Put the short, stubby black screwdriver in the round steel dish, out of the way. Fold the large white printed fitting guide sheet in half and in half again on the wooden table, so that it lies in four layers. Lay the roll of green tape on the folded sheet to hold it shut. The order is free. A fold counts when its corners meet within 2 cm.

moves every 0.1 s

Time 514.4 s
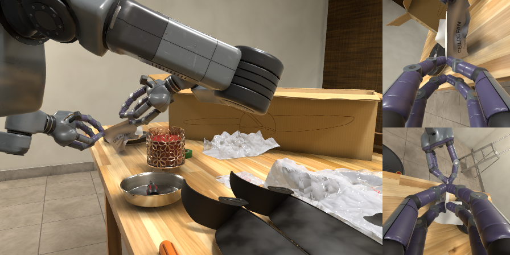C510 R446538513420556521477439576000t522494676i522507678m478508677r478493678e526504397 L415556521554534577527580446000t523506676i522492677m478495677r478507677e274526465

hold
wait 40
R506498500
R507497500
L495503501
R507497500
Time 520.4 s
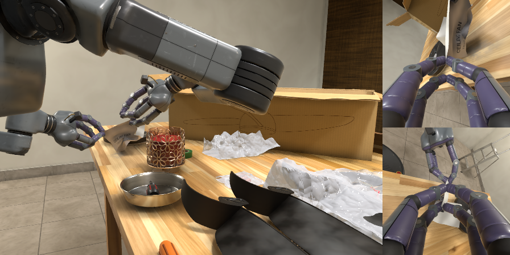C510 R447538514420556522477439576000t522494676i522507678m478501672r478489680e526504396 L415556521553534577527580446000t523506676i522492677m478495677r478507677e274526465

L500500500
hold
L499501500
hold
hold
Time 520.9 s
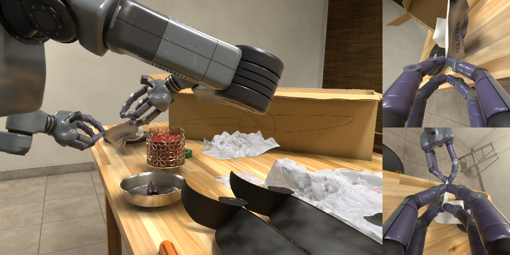C510 R447538514421557522477439576000t522494676i522507678m478501672r478489680e526504396 L416556521553534577527580446000t523506676i522492677m478495677r478507677e274527465

hold
hold
hold
hold
hold
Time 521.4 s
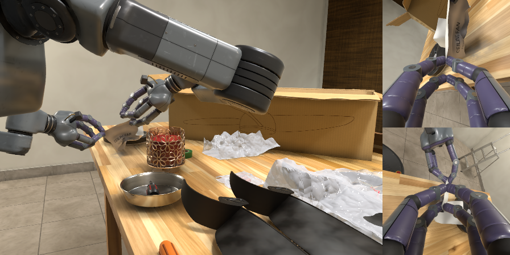C510 R447538514421557522477439576000t522494676i522507678m478501672r478489680e526504396 L416556521553534577527580446000t523506676i522492677m478495677r478507677e274527465

hold
hold
hold
hold
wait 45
Rt500525486i500462476m500473485r500542473 L500500500t499475486i500537477m500536477r500464478
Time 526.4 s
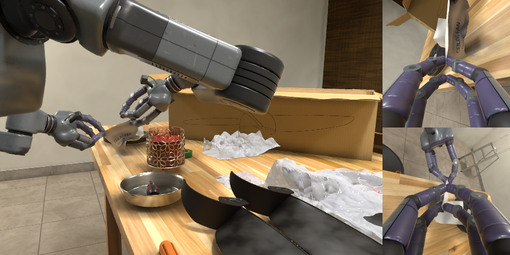C510 R447538514421557522477439576000t522494676i522507678m478501672r478489680e526504396 L416556521553534577527580446000t523506676i522492677m478495677r478507677e274527465

Rt500524487i500464478m500476486r500540475 L502499500t499477487i500535479m500534479r500467480
Rt500522488i500466480m500477488r500538477 L503499500t499478488i500533481m500532481r500468482
Ri500467481m500479489r500537478 L503499499t499479489i500532482m500531482r500470483
Rt500521489i500468482r500536479 Lt499486492i500523487m500522487r500478488
Rt500520489m500480490r500535479 Lt499500497i500505495m500503495r500495495
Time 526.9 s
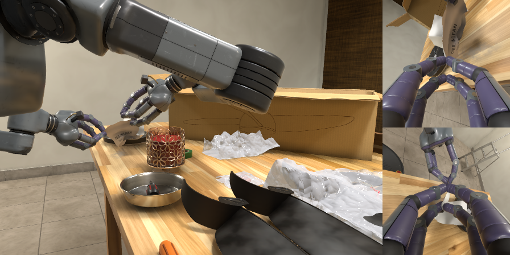C510 R447538514421557522477439576000t522494676i522507678m478501672r478489680e526503396 L417556521553534578527580446000t523506676i522492677m478495677r478508677e276528465

Rt500520490i500469483r500535480 Lt499510500i500493499m500490499r500507499
Rm500481491 Lt499511500i500491499m500489499r500509499
Ri500470483r500534480 Lt500510501i500490500r500508501
Rr500534481 Lt500504501i500495501
Lt500500501
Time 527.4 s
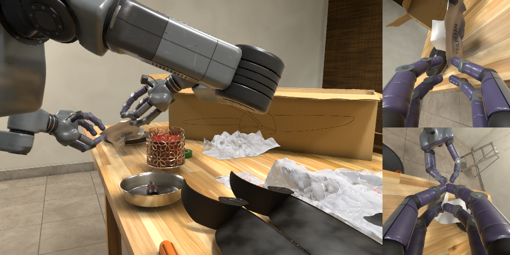C510 R447538514421557522477439576000t522494677i522507678m478501672r478489680e526503396 L417556521553534578527580446016t522518676i522483676m478484675r478516676e276528465

Rt500519490m500482491 Lt500501500i500498500m500498500r500503500
Ri500470484 Li500499500
Lr500502500
hold
Lt500503500i500497500m500496500r500503500
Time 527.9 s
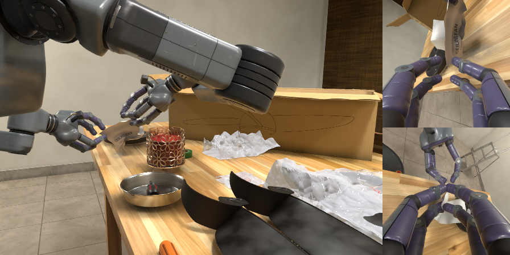C510 R447538514421557522477439576000t522494677i522507678m478501672r478489680e526503396 L417556521553534578527580446018t522519676i522482676m478482676r478518676e276528465

L497498496
L493495491t500504500i500496500m500496500r500504500
L491492487t500503500i500496500m500496500r500504500
L490490485t500503500i500495500m500496500r500505500e491489500
L490487485t500504500i500495500m500495500r500505500
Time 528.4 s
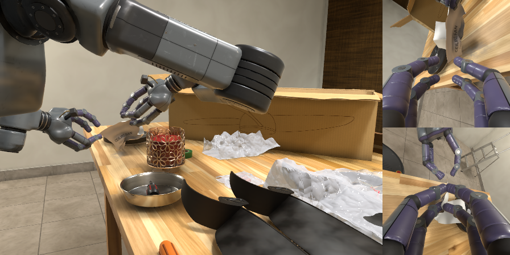C510 R447538514421557522477439576000t522494677i522507678m478501672r478489680e526503396 L413552516553534577527580446029t522524676i522476676m478476676r478524676e272524464

L492487488
L496492493
L498497498
hold
hold
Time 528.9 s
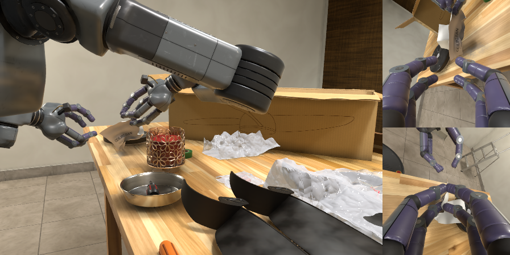C510 R447538514421557522477439576000t522494677i522507678m478501672r478489680e526504396 L411549512553534577527580446035t522527676i522473676m478473676r478527676e270521464

hold
hold
hold
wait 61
L496496508503505504500t500502500i500498500m500499500r500502500
L493491517506511509500t500503500i500497500m500497500r500503500
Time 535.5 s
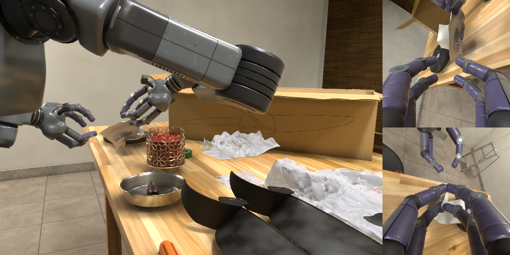C510 R447538513421557522477439576000t522494677i522507678m478501672r478489680e526504396 L410548514554534577524581447036t522528676i522473676m478473676r478527676e268519465

L493490520507514510500
L494491519507513510500t500503500i500497500m500496500r500503500
L496491517507513510500
L497492516507513510500t500503500i500497500m500497500r500503500
L499493516507513510500i500497500r500503500
